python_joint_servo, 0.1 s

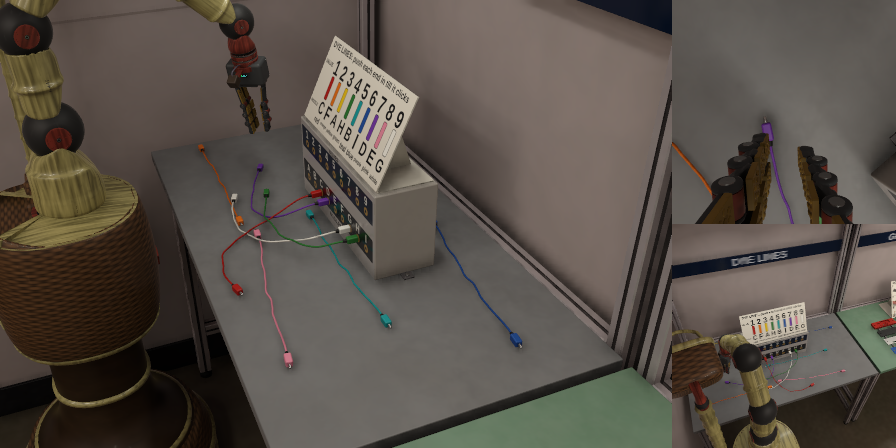R joints -7 -3 26 109 7 39 -51, 520 79 994, 15 9 -98, 79 -61 6, 24. Torso joints 169. Base. Camera 76 -1594 1737, 31 80 -52, 93 -38 -3
arm.servo_j([-0.116, -0.050, 0.453, 1.898, 0.118, 0.684, -0.884])
arm.gripper.move(0.024)
torso.move(0.169)
base.move(0.000, 0.000, 0.000)

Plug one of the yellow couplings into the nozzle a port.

arm.servo_j([-0.165, 0.080, 0.440, 1.757, 0.143, 0.711, -0.986])
